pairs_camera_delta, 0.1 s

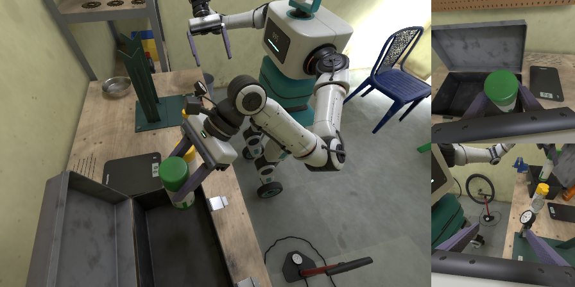R -7 -357 812, 27 95 12, -95 29 -14, 128. L -101 93 446, -61 71 35, -51 -69 51, 65. Camera 673, 1 -60 -80

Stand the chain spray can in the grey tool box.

R: position x=+0 y=+0 z=+0 | L: position x=-1 y=+6 z=+8 grip=-13
